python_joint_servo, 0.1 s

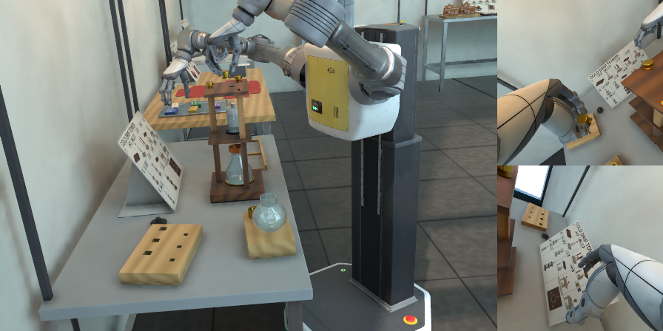R joints -34 87 49 124 99 -67 2, 441 -520 315, 0 0 -100, 92 39 0, 89, tips 10 -1 133, 26 104 135, 7 104 135, -11 44 71. L joints 112 48 -60 132 90 -84 84, 444 -50 480, -1 0 -100, -87 49 1, 17, tips 16 -33 134, 26 -66 135, 6 -66 135, -11 -46 60. Torso joints 653. Base. Camera 1035 1279 727, -41 -84 -35, -89 46 -7
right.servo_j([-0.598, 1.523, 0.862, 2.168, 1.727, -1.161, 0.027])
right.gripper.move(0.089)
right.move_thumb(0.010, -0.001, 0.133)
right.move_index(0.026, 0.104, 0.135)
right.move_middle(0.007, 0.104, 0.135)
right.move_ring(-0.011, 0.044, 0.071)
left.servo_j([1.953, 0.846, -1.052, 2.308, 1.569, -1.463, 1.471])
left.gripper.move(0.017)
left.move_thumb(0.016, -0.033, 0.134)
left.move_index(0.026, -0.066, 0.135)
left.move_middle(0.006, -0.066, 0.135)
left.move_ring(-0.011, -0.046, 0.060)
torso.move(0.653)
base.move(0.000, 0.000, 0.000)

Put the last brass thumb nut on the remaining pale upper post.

right.servo_j([-0.598, 1.522, 0.863, 2.168, 1.728, -1.160, 0.027])
left.servo_j([2.148, 0.672, -1.101, 2.234, 1.655, -1.615, 1.857])
left.gripper.move(0.002)
left.move_thumb(0.015, -0.049, 0.129)
left.move_index(0.024, -0.057, 0.132)
left.move_middle(0.006, -0.059, 0.133)
